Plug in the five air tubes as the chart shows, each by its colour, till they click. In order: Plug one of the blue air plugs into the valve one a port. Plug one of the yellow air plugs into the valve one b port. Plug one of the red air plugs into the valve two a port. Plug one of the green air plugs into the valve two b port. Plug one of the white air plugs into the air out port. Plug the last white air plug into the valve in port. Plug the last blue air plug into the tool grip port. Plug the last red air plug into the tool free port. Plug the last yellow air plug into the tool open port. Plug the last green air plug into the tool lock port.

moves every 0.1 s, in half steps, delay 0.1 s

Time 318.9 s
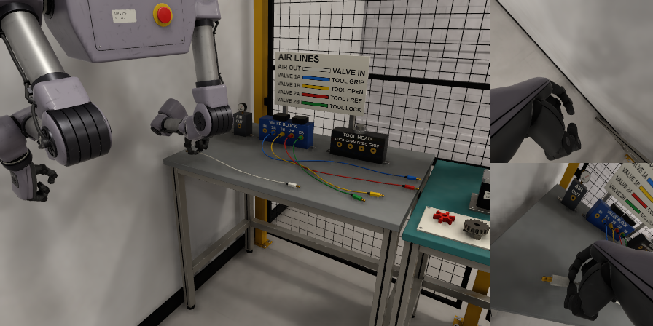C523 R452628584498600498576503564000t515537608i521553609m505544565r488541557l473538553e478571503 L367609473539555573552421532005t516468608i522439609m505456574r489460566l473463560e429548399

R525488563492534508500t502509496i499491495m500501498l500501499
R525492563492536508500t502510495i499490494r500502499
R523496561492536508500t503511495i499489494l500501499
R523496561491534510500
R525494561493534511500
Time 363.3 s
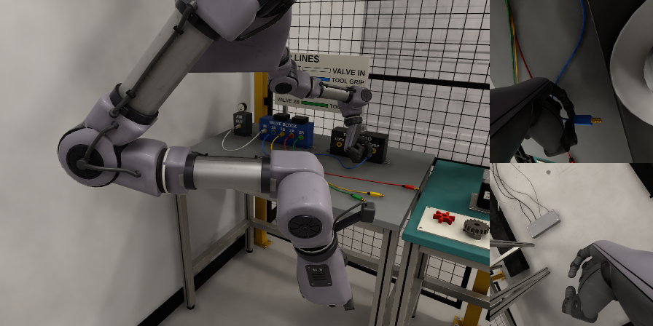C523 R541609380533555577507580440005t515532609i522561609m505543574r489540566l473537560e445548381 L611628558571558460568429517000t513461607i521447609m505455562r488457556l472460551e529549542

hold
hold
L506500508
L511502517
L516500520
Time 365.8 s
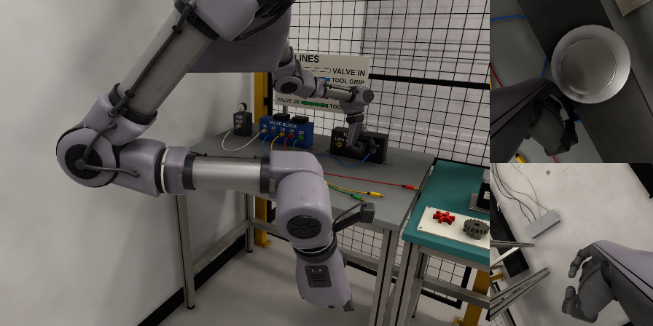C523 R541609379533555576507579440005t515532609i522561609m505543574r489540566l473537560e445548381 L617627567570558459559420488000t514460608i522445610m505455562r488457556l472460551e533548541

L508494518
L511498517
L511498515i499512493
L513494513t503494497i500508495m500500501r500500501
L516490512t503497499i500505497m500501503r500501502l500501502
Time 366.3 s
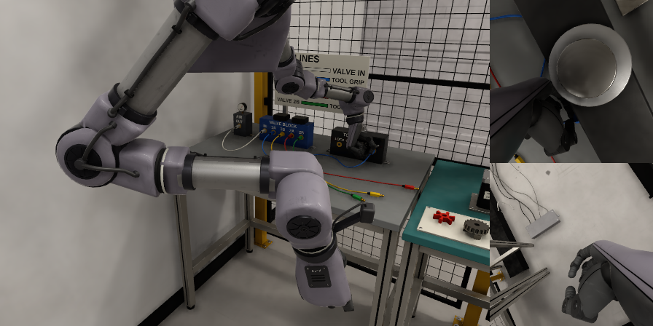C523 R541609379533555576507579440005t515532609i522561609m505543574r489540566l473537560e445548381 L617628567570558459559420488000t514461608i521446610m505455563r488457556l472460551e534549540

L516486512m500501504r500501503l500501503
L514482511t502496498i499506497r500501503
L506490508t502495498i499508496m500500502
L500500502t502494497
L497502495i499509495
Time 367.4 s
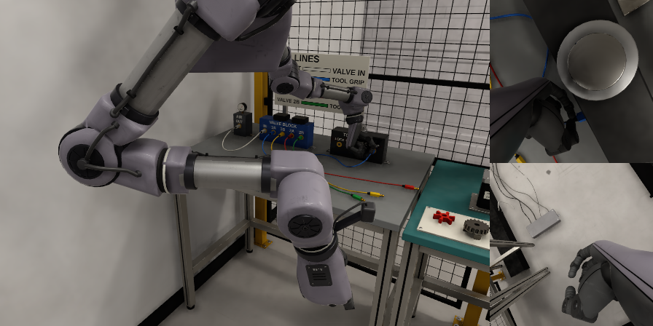C523 R542609380533555577507580440005t515532609i522561609m505543574r489540566l473537560e445548381 L616627566571558460559420487000t515461608i521447610m505456565r488458557l472461553e530549541

L502502498t501494496i499506495m500500501r500500501l500500501
L501500504t500501499i500498498m500500506r500501505l500501504
L488488509t500507501i501493500m500501509r500501505l500501505
L471470510t500508501i501492501r500501506l500501505
L462446497502504502500m500500504r500501505l500501504
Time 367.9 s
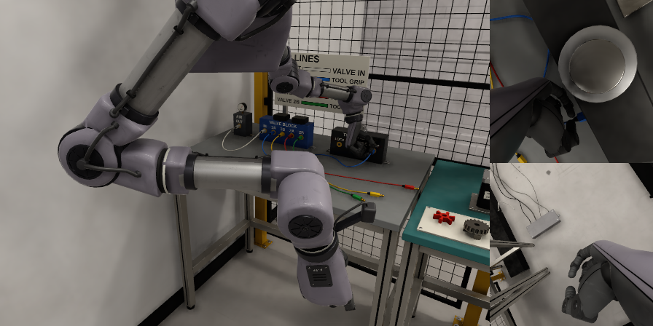C523 R542609379533555577507580440005t515532609i522561609m505543574r489540566l473537560e445548380 L614624567571558460559420487002t515466609i522441609m505457573r489459563l473461557e527547544

L467434476503508505500t500502500i500498500r500501503
L484448463506518510500
L503476462507528514500
L515494462509534514500
L518500467513534515500
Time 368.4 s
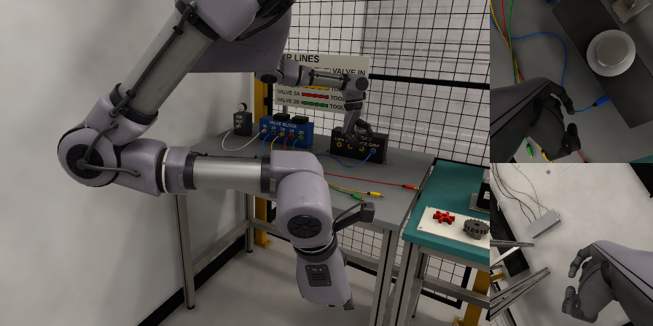C523 R542609380533555577507580440005t515532609i522561609m505543574r489540566l473537560e445548381 L610615559557567452562427472005t515468609i522439609m505456574r489460566l473462560e522544548

L517504469515532516500
L518504467515532516500
L518504467515532514500
L517504469518532512500
L518504467518534510500
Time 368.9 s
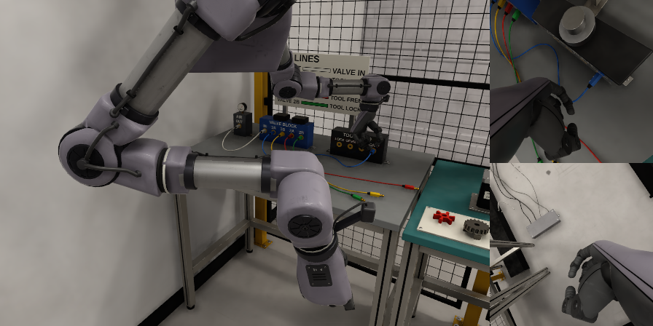C523 R541609380533555577507579440005t515532609i522561609m505543574r489540566l473537560e445548381 L613616551533580449558441444005t515468609i522439609m505456574r489460566l473462560e534554534

L516504467518534510500
L515504469521532509500
L517504469521530507500
L518504467519532506500
L517504469519532504500
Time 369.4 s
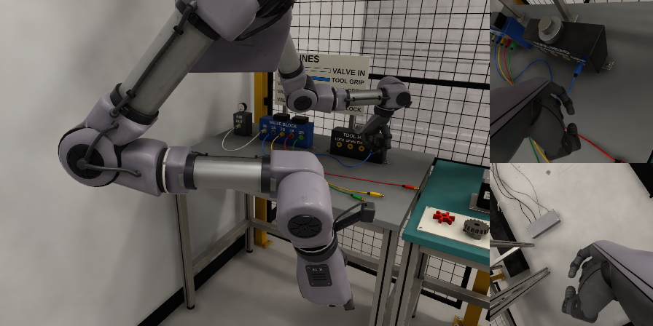C523 R541609380533555577507579440005t515532609i522561609m505543574r489540566l473537560e445548381 L617617543512589457541456420005t515468609i522439609m505456574r489460566l473462560e542559519

L515504471521532505500
L515504469522532503500
L518504467520532501500
L515506469521532499500
L515506469521532499500
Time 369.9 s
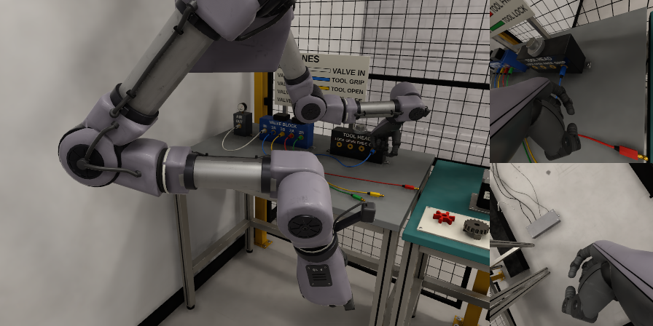C523 R541609380533555577507579440005t515532609i522561609m505543574r489540566l473537560e445548381 L621618536499596473516474405005t515468609i522439609m505456574r489460566l473462560e545564506

L515506469519532498500
L516504467519532496500
L515504469520532494500
L515504469520532494500
L515504471518530492500
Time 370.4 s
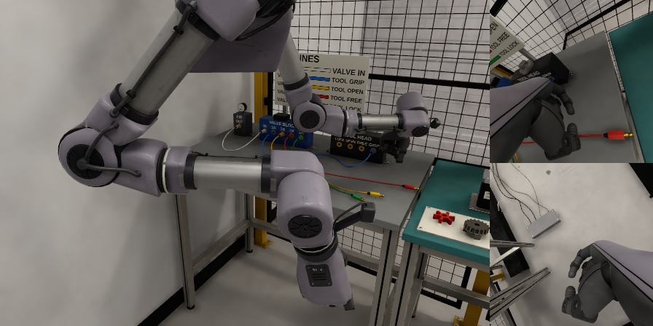C523 R541609380533555577507579440005t515532609i522561609m505543574r489540566l473537560e445548381 L625619528497600492486491401005t515468609i522439609m505456574r489460566l473462560e542567495

L512502476514524493500
L508502481512518494500
hold
L501502496
hold
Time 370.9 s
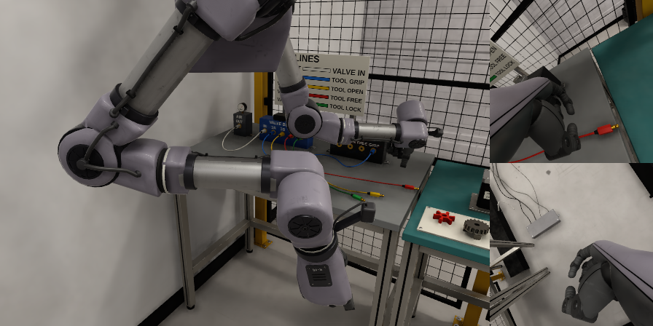C523 R541609380533555577507580440005t515532609i522561609m505543574r489540566l473537560e445548381 L627620524500600500473500404005t515468609i522439609m505456574r489460566l473462560e539568490

hold
L503518497
L505536495500502500500
L506552491
L506560491
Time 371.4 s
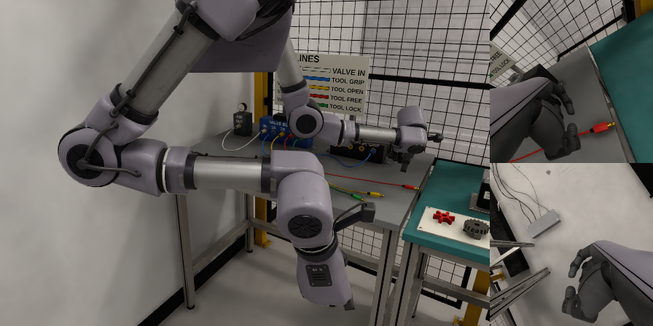C523 R541609380533555577507580440005t515532609i522561609m505543574r489540566l473537560e445548381 L628626523500600500472500404005t515468609i522439609m505456574r489460566l473462560e540568489

L504558493
L503548495
L500538498
L500532500
L500518500
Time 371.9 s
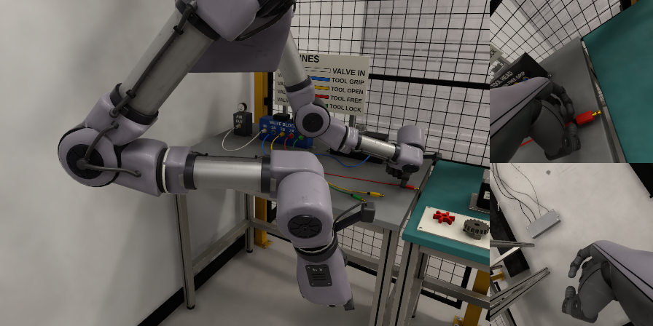C523 R541609380533555577507580440005t515532609i522561609m505543574r489540566l473537560e445548381 L629639522500600500472500404005t515468609i522439609m505456574r489460566l473462560e544567488

L500506500
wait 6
Lt500496500i500503500
Lt500494500i499505500
L500502500
Lt500497500i499505500
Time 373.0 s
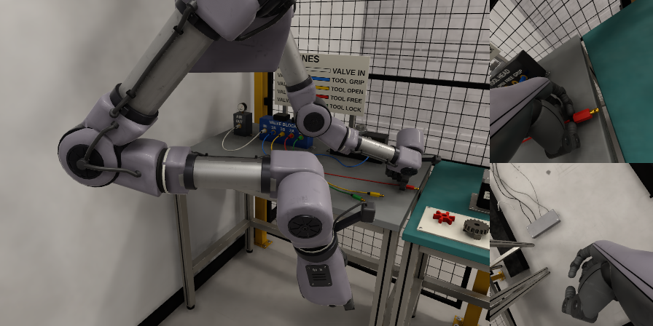C523 R541609380533555577507580440005t515532609i522561609m505543574r489540566l473537560e445548381 L629640522500600500472500404000t515464608i522443610m505456574r489460566l473462560e544567488

Lt500502500i500501500
Lt501498498i500504498m500500499r500500499l500500499
Lt502493496i500507495m500500497r500500497l500500497
Lt502490495i499509494
Lt501489495i499510494m500500497r500500497l500500498
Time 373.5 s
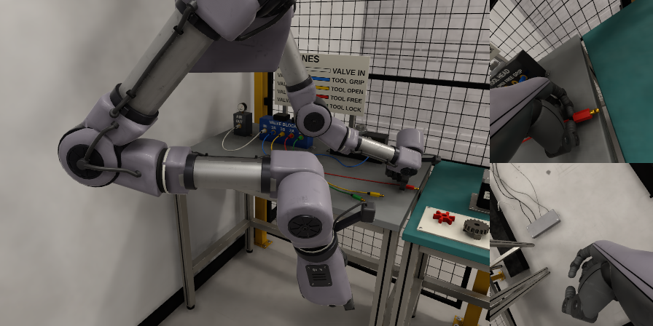C523 R541609380533555577507580440005t515532609i522561609m505543574r489540566l473537560e445548381 L629640522500600500472500404000t516462607i522446608m505456572r489460564l473462558e544567488

Lm500500497r500500497l500500498
Lm500500497l500500498
Lm500500497r500500497l500500498
Lm500500497l500500498
Lm500500497r500499497l500499498
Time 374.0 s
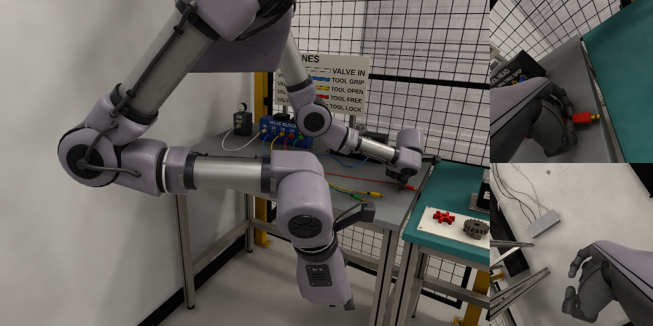C523 R541609380533555577507580440005t515532609i522561609m505543574r489540566l473537560e445548381 L629640522500600500472500404000t514461607i521446608m505456567r489460560l473462555e545567488

hold
Lm500499497r500499498l500499498
L500488500
L500466500
L494448507498494502500r500499499l500499499
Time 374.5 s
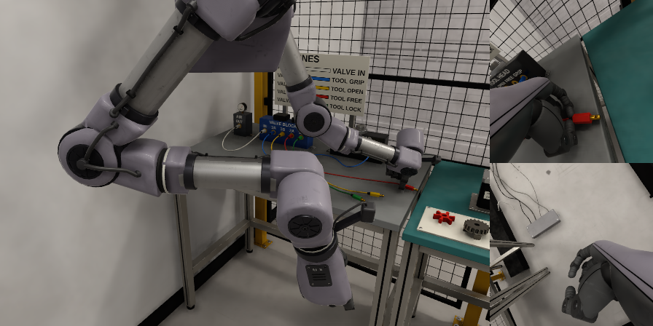C523 R541609380533555577507580440005t515532609i522561609m505543574r489540566l473537560e445548381 L629638522500600500472500404000t514461607i521446608m505455563r488458557l472461552e543567488

L488440518493486503500
L479450528491476504500
L471470536489470504500
L466484539488466506500
L466492541487464505500
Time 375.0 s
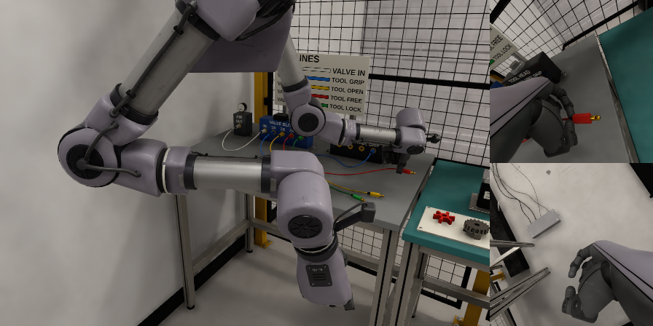C523 R541609380533555577507580440005t515532609i522561609m505543574r489540566l473537560e445548380 L624627528499600493490493401000t514461607i521447608m505455563r488457556l472460551e541567494

L468494540487464503500
L468496540487466503500
L466494539485466501500
L466494539485466501500
L464494541485464501500
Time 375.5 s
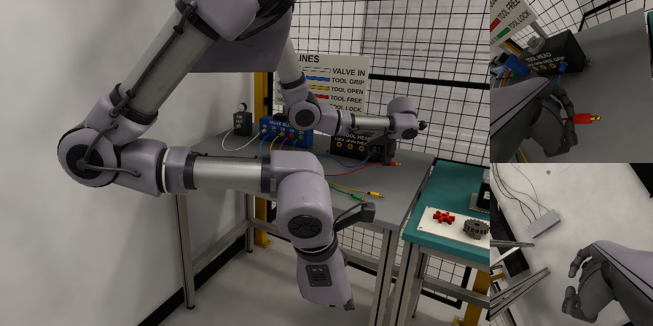C523 R541609379533555577507580440005t515532609i522561609m505543574r489540566l473537560e445548380 L615625538502598480522480404000t514461607i521447608m505455563r488457556l472460551e539566506

L466494541488464499500
L466494541488464497500
L464496541486466497500
L464500541486466497500
L463506543487466495500
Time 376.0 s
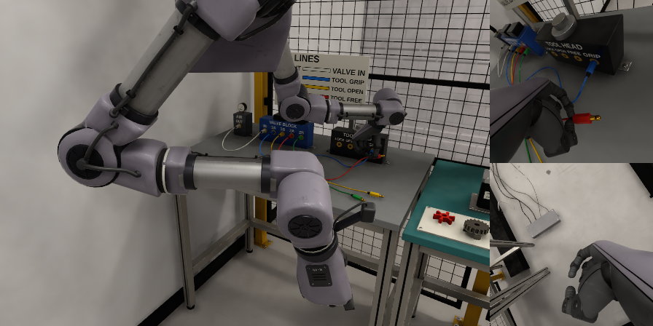C523 R541609380533555577507580440005t515532609i522561609m505543574r489540566l473537560e445548380 L606624548512595471550469419000t513461607i521447608m505455563r488457556l472460551e533562521

L469512538489470495500
L472516533491476496500
L483514521495486497500
L491506510
hold
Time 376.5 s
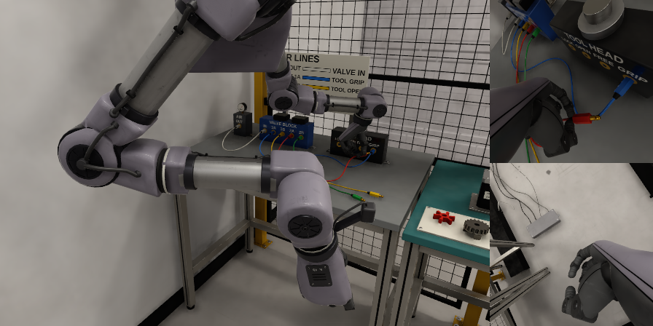C523 R541609380533555577507580440005t515532609i522561609m505543574r489540566l473537560e445548381 L600627556522592468565461434000t513461607i521447608m505455563r488457556l472460551e528559529

L500500500500500500500
hold
L500502502496494499500
L494506507487484495500
L493508513481476492500
